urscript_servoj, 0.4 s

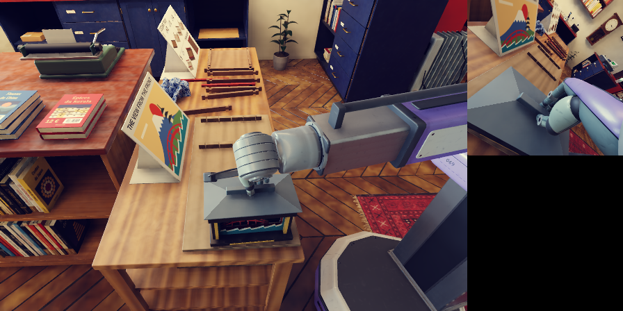R joints 3 89 119 -35 -99 97, 634 -138 176, -9 4 -100, -24 -97 -2, 9, tips 15 36 122, 22 59 122, 4 61 123, -12 62 119, -28 56 107. Torso joints 682. Base. Camera 781 267 680, -19 -71 -68, -96 27 -1
servoj([0.0584, 1.5447, 0.119, -0.6047, -1.7210, 1.6844])
rq_move(230)
set_thumb([0.015, 0.036, 0.122])
set_index([0.022, 0.059, 0.122])
set_middle([0.004, 0.061, 0.123])
set_ring([-0.012, 0.062, 0.119])
set_little([-0.028, 0.056, 0.107])
set_torso([0.682])
set_base([0.000, 0.000, 0.0000])

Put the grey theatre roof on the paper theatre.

servoj([0.0554, 1.5435, 0.120, -0.6032, -1.7220, 1.6886])
rq_move(220)
set_thumb([0.014, 0.034, 0.123])
set_index([0.022, 0.061, 0.122])
set_middle([0.004, 0.063, 0.123])
set_ring([-0.012, 0.064, 0.119])
set_little([-0.028, 0.058, 0.107])
